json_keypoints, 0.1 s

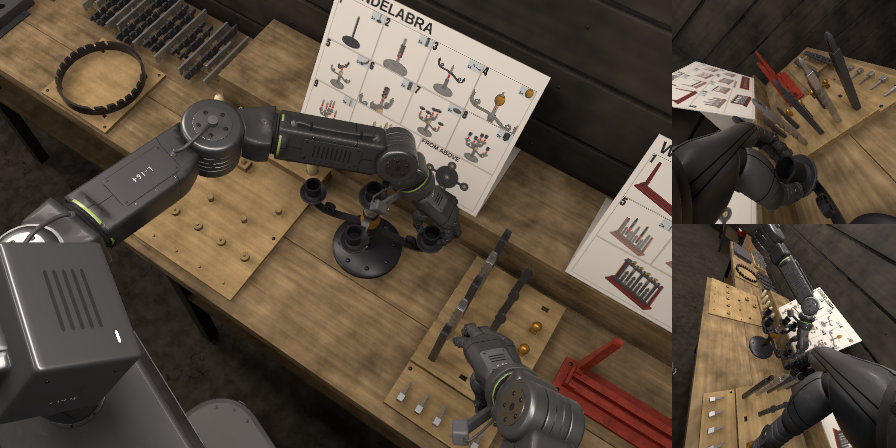R 472 -225 324, 0 0 -100, 44 90 0, 81, tips 13 -10 103, 18 89 104, 3 89 105, -11 90 102, -24 88 86. L 644 22 153, -1 2 -100, -46 89 2, 29, tips 14 -19 104, 20 -60 105, 5 -60 105, -8 -35 47, -18 -35 43. Base. Camera 188 -290 1190, 28 37 -89, 80 -59 1
{"right": {"points": [471.8, -225.4, 444.4, 449.5, -270.4, 324.3, 493.8, -180.1, 324.4], "thumb": [12.5, -10.3, 103.3], "index": [17.7, 89.0, 104.3], "middle": [3.3, 89.5, 105.3], "ring": [-10.5, 89.9, 102.2], "little": [-23.7, 87.9, 85.8]}, "left": {"points": [644.9, 19.2, 273.0, 633.1, 43.6, 153.6, 655.5, 0.2, 152.5], "thumb": [13.8, -18.8, 104.1], "index": [20.1, -60.5, 105.4], "middle": [5.5, -60.2, 104.5], "ring": [-8.4, -34.7, 47.2], "little": [-18.2, -34.8, 42.9]}, "base": [0.0, 0.0, 0.000]}

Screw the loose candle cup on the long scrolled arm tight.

{"right": {"points": [471.7, -226.1, 444.0, 449.3, -271.0, 323.9, 493.7, -180.7, 324.0]}, "left": {"points": [642.1, 19.8, 273.2, 618.5, 37.0, 153.3, 665.2, 3.5, 153.1], "thumb": [13.5, -14.3, 104.1], "index": [20.0, -64.1, 105.4], "middle": [5.4, -63.7, 104.5], "ring": [-8.4, -34.2, 50.3], "little": [-18.2, -33.8, 45.8]}}
